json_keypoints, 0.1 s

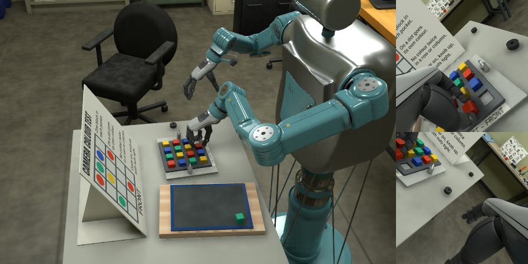R 353 -323 78, -11 0 -99, 99 0 -11, 96, tips 15 -12 123, 21 106 124, 4 106 125. L 449 -76 37, -1 0 -100, -100 8 1, 13, tips 15 -27 124, 16 -64 125, 7 -45 63. Base. Camera 837 1112 1024, -25 -76 -60, -95 30 2
{"right": {"points": [365.8, -322.8, 197.0, 295.1, -322.7, 84.0, 410.5, -322.6, 71.4], "thumb": [15.0, -12.0, 123.1], "index": [21.2, 105.7, 124.2], "middle": [4.0, 106.3, 125.3]}, "left": {"points": [449.3, -76.0, 157.0, 432.2, -75.1, 37.1, 464.8, -77.7, 36.9], "thumb": [15.3, -26.9, 124.1], "index": [15.7, -64.4, 125.2], "middle": [6.7, -44.8, 63.2]}, "base": [0.0, 0.0, 0.000]}

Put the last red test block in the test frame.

{"right": {"points": [365.8, -322.7, 196.7, 295.1, -322.6, 83.7, 410.4, -322.5, 71.1]}, "left": {"points": [449.3, -76.0, 157.5, 431.7, -75.1, 37.6, 465.3, -77.7, 37.4], "thumb": [15.0, -26.9, 124.1], "index": [15.6, -66.3, 125.3], "middle": [6.6, -44.8, 63.1]}, "base": [0.0, 0.2, 0.000]}
